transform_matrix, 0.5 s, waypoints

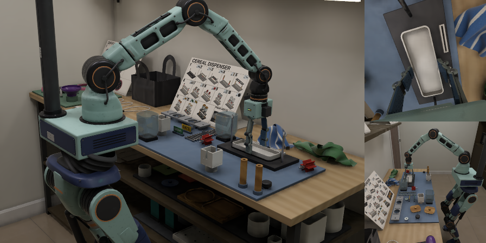R 575 -197 51, 0 0 -100, 100 -1 0, 67. Base. Camera -706 -1271 669, 62 73 -30, 76 -64 1
matrix: 0.013 1.000 0.004 0.575 1.000 -0.013 -0.001 -0.197 -0.001 0.004 -1.000 0.051; gripper: 0.067
base: 0.000 0.000 0.000

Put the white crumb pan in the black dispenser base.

matrix: 0.011 1.000 0.004 0.575 1.000 -0.011 0.000 -0.197 0.000 0.004 -1.000 0.049; gripper: 0.081
